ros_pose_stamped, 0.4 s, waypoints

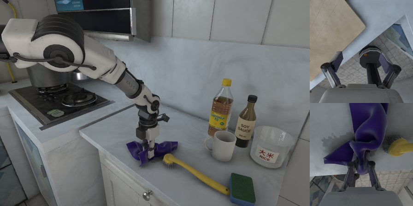R 287 -810 24, 0 0 -100, -75 -67 1, 15. L 679 248 188, 0 0 -100, 0 -100 0, 96. Camera -261 -792 497, 90 -7 -42, -7 -100 1
right_pose: {position: {x: 0.2869, y: -0.8099, z: 0.0241}, orientation: {x: 0.912, y: -0.409, z: -0.001, w: 0.003}}
right_gripper: {position: 0.0150}
left_pose: {position: {x: 0.6793, y: 0.2481, z: 0.1884}, orientation: {x: -1.000, y: 0.000, z: 0.000, w: 0.001}}
left_gripper: {position: 0.0960}

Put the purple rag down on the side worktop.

right_pose: {position: {x: 0.3626, y: -0.7401, z: 0.0210}, orientation: {x: 0.913, y: -0.407, z: -0.002, w: 0.000}}
right_gripper: {position: 0.0081}
left_pose: {position: {x: 0.6794, y: 0.2476, z: 0.1884}, orientation: {x: -1.000, y: 0.000, z: 0.000, w: 0.000}}
